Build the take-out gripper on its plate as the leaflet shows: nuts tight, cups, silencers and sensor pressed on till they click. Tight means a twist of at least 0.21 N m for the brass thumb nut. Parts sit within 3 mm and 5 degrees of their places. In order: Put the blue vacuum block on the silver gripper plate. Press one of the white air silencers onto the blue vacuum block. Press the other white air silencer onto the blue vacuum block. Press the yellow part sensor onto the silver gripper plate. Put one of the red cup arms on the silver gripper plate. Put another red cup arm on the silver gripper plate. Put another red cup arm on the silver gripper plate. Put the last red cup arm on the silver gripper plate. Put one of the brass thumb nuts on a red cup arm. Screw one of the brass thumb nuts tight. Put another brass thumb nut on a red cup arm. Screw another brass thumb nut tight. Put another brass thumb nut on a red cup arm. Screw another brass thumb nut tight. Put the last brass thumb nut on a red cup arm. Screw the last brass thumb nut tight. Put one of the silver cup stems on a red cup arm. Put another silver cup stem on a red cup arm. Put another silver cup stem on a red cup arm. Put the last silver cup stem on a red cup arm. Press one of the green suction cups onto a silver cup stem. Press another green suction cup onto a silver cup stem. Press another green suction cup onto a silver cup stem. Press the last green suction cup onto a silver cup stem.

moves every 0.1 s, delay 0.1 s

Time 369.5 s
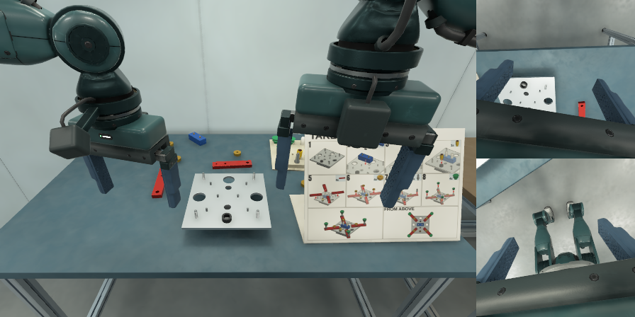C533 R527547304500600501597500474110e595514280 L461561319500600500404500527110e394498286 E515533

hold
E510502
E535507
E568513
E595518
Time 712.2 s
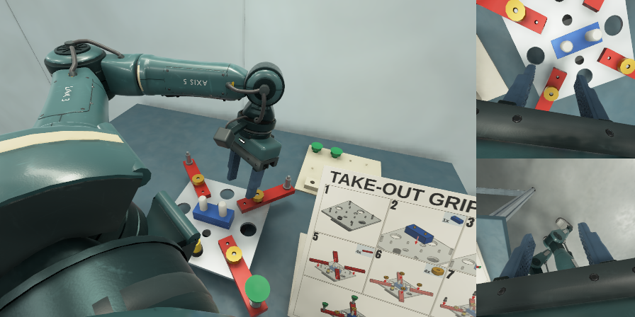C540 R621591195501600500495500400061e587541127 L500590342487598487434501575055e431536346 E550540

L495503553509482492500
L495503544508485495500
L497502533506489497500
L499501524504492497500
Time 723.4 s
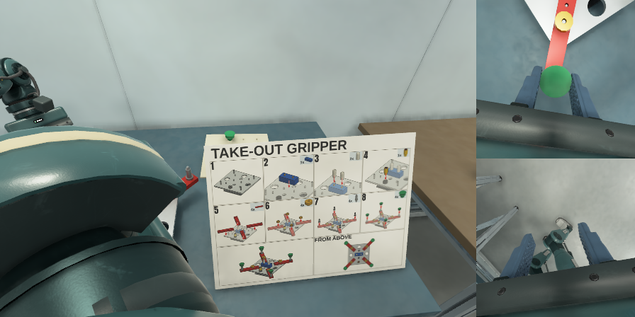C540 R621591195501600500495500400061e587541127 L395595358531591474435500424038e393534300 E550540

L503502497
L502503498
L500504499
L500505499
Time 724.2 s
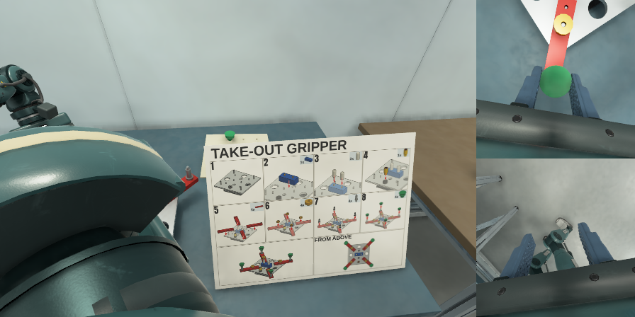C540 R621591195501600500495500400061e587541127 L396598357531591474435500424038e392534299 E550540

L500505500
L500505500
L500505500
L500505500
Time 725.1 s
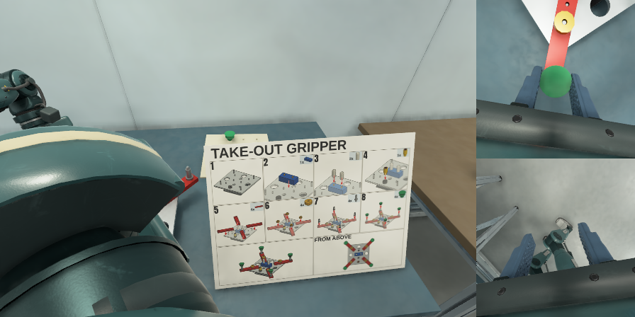C540 R621592195501600500495500400061e587541127 L396600357531591474435500424038e392535299 E550540

hold
hold
L500499500
L500496500
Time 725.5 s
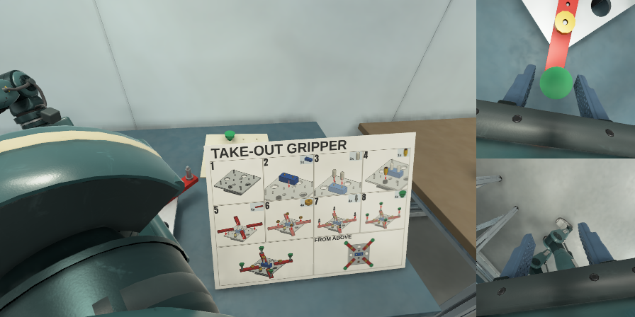C540 R621591195501600500495500400061e587541127 L397600357531591474435500424055e392535299 E550540

L499492500
L500488499
L502485500500500500505
L507483505500497500500e500499501
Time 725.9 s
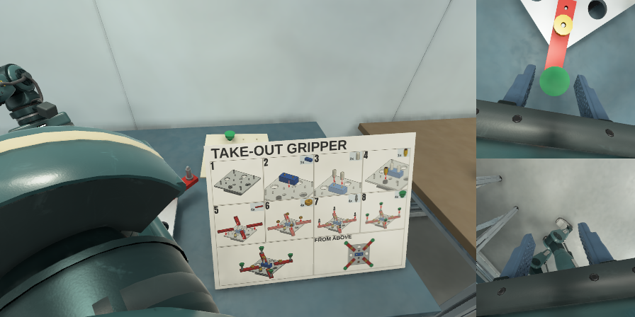C540 R621591195501600500495500400061e587541127 L397595357531591474435500424058e392533298 E550540

L515485512500492500500
L527492522500485500497
L537500530500479500500
L545507536500475500500
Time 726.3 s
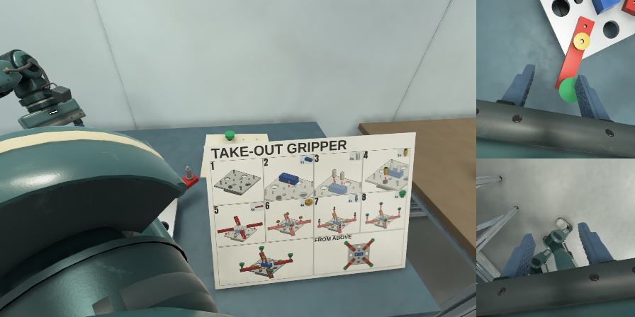C540 R621591195501600500495500400061e587541127 L408592366536591481453500412057e393533302 E550540

L549512537500473499500
L550513537500472499500e507508519
L549513537500472500500
L549513538501472500500
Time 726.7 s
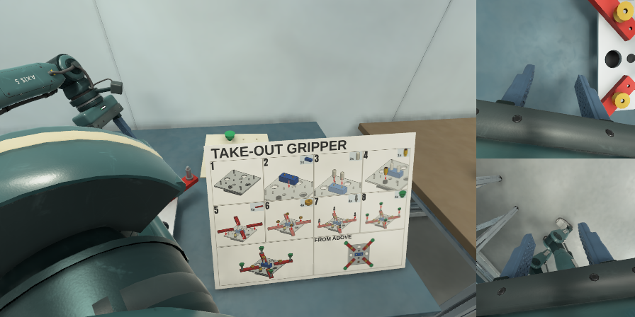C540 R621591195501600500495500400061e587541127 L430597382541591497493500400057e397535311 E550540

L548515538501472500500
L547516538500472500500
L547516537500472500500
L546515537501472500500
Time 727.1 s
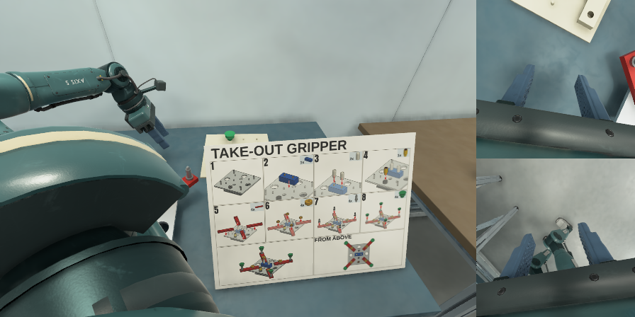C540 R621592195501600500495500400061e587541127 L451604399538591514535499406057e404535323 E550540

L545514536501472501500
L544514537501472501500
L545514538501472500500
L546514538501472500500
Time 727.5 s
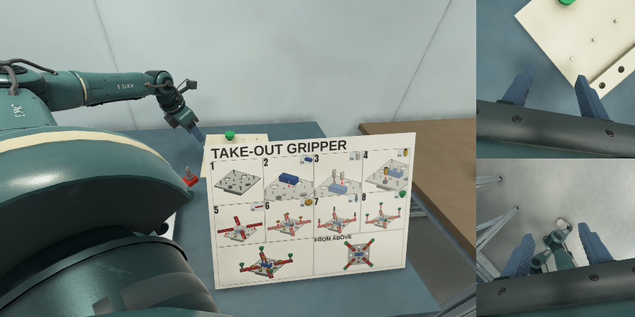C540 R621592195501600500495500400061e587541127 L471610415529591528571500429057e418539337 E550540

L544514537501473501500
L540512534501476501500e550512528
L534510530501479500500
L524505524501484500500
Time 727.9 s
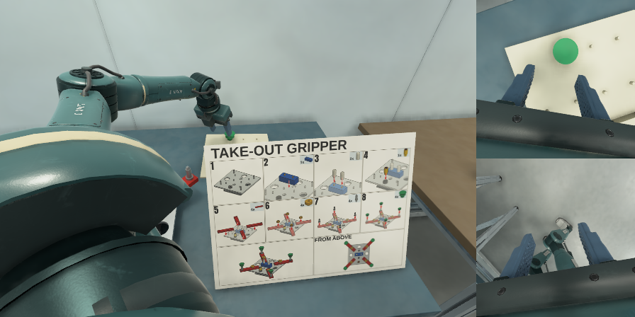C540 R621591195501600500495500400061e587541127 L489615430517591537591500459057e439545349 E550540

L515504516501489501500
L506502509501494501500
hold
L499500500
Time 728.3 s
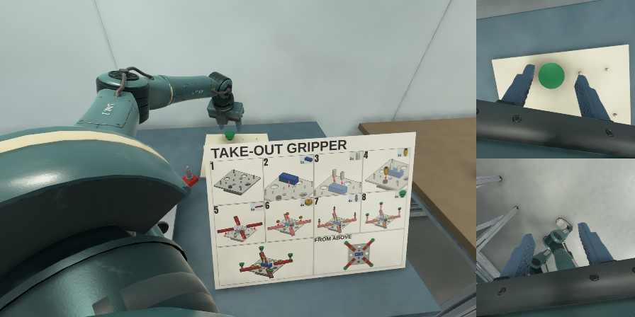C540 R621591195501600500495500400061e587541127 L493616434512591539595500469057e447547351 E550540

hold
L500501501
L499505502
L499509502
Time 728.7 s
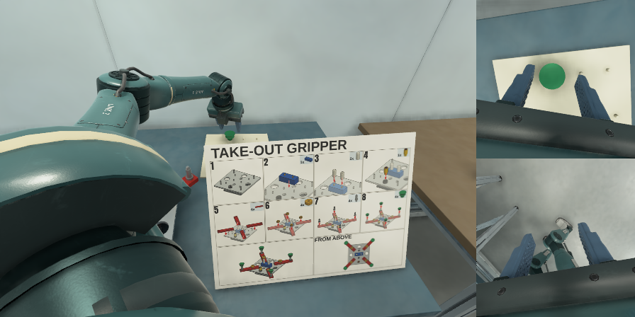C540 R621591195501600500495500400061e587541127 L493617435512591539595500469057e447547352 E550540

L499513502
L499515501
L500514500
L500510500
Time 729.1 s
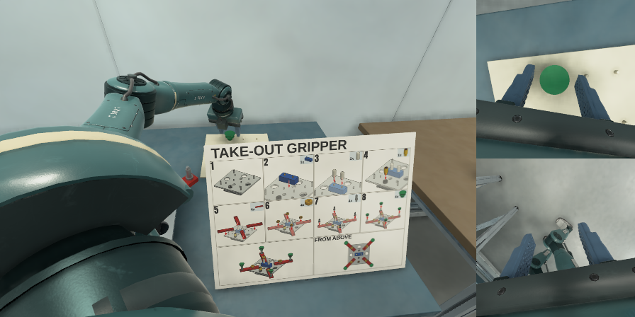C540 R621591195501600500495500400061e587541127 L493623435512591539595500469057e450550352 E550540

L500505500
hold
hold
L501500500500500500460
L500500500500500500460
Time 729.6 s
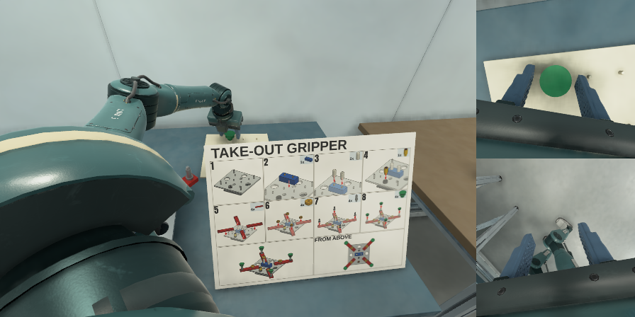C540 R621591195501600500495500400061e587541127 L493624435512591539595500469057e450550352 E550540

L500500500500500500460
L500500500500500500460
L500500500500500500490
L500500500500500500490
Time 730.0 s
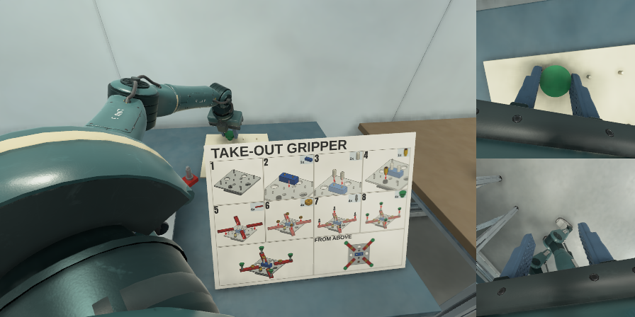C540 R621591195501600500495500400061e587541127 L493624435512591539595500469038e450550352 E550540

L500500500500500500490
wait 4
L500496500
L499492499
L497488493
L495485486500501500500
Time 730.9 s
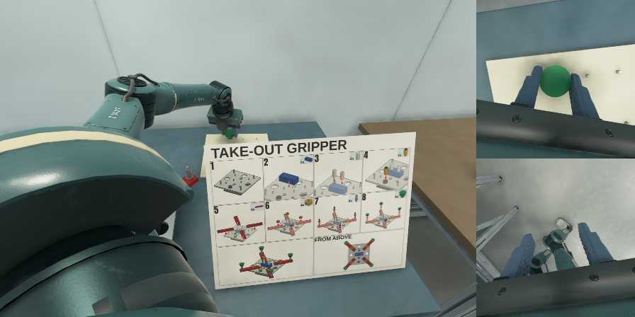C540 R621591195501600500495500400061e587541127 L492621434512591539595501469038e447548351 E550540

L489483475500502500500
L484481463500502500500
L482479453499502500500
L481477446499503500500
